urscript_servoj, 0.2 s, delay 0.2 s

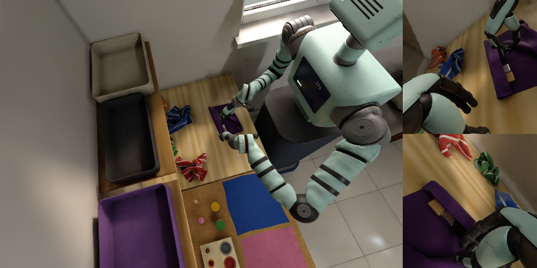R joints -4 13 -28 127 17 -91 53, 357 -134 24, 5 0 -100, 100 8 5, 5, tips 12 31 104, 17 48 105, 3 49 105. L joints 55 46 -64 114 70 -63 35, 415 36 98, 0 0 -100, -49 87 0, 30, tips 13 -18 105, 18 -60 106, 3 -61 105. Torso joints 274. Base. Camera 568 332 955, -4 -40 -92, -96 25 -7
servoj([-0.0657, 0.2273, -0.4874, 2.2130, 0.2959, -1.5923, 0.9236]) # right
rq_move(241) # right
set_thumb([0.012, 0.031, 0.104]) # right
set_index([0.017, 0.048, 0.105]) # right
set_middle([0.003, 0.049, 0.105]) # right
servoj([0.9632, 0.7958, -1.1238, 1.9904, 1.2215, -1.1073, 0.6140]) # left
rq_move(159) # left
set_thumb([0.013, -0.018, 0.105]) # left
set_index([0.018, -0.060, 0.106]) # left
set_middle([0.003, -0.061, 0.105]) # left
set_torso([0.274])
set_base([0.000, 0.000, 0.0000])

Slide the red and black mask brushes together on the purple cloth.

servoj([-0.0706, 0.2231, -0.4922, 2.2084, 0.2817, -1.5876, 0.9309]) # right
rq_move(235) # right
set_thumb([0.012, 0.029, 0.105]) # right
set_index([0.017, 0.049, 0.105]) # right
set_middle([0.003, 0.049, 0.106]) # right
servoj([0.9632, 0.7970, -1.1233, 1.9875, 1.2226, -1.1045, 0.6090]) # left
rq_move(160) # left
set_base([0.000, 0.000, -0.0001])
